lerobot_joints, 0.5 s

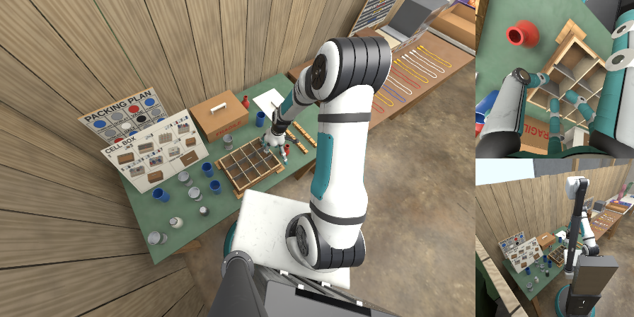R joints -17 42 116 4 22 -105, 491 141 130, -1 2 -100, -48 88 2, 40, tips 0 -29 146, 112 -37 129, 17 23 147, -16 22 147, -113 -36 130. Torso joints 861. Base. Camera 2 203 965, 41 10 -90, 24 -97 0
{"j1.pos": -17.2, "j2.pos": 42.3, "j3.pos": 115.8, "j4.pos": 3.5, "j5.pos": 22.2, "j6.pos": -104.9, "grip.pos": 26, "thumb_x.pos": 0.0, "thumb_y.pos": -28.6, "thumb_z.pos": 146.4, "index_x.pos": 112.4, "index_y.pos": -36.8, "index_z.pos": 129.3, "middle_x.pos": 16.8, "middle_y.pos": 22.8, "middle_z.pos": 146.9, "ring_x.pos": -16.3, "ring_y.pos": 22.4, "ring_z.pos": 146.5, "little_x.pos": -112.5, "little_y.pos": -36.4, "little_z.pos": 129.6, "t1.pos": 861.1, "forward.pos": 0.0, "left.pos": 0.0, "turn_left.pos": 0.0}

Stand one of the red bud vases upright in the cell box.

{"j1.pos": -8.1, "j2.pos": 43.5, "j3.pos": 111.8, "j4.pos": 1.1, "j5.pos": 24.8, "j6.pos": -91.4, "grip.pos": 26, "thumb_x.pos": 0.0, "thumb_y.pos": -29.1, "thumb_z.pos": 146.4, "index_x.pos": 112.9, "index_y.pos": -36.1, "index_z.pos": 129.3, "middle_x.pos": 17.2, "middle_y.pos": 23.5, "middle_z.pos": 146.9, "ring_x.pos": -16.8, "ring_y.pos": 23.1, "ring_z.pos": 146.6, "little_x.pos": -112.9, "little_y.pos": -36.4, "little_z.pos": 129.4, "t1.pos": 861.2, "forward.pos": 0.0, "left.pos": 0.0, "turn_left.pos": 0.0}
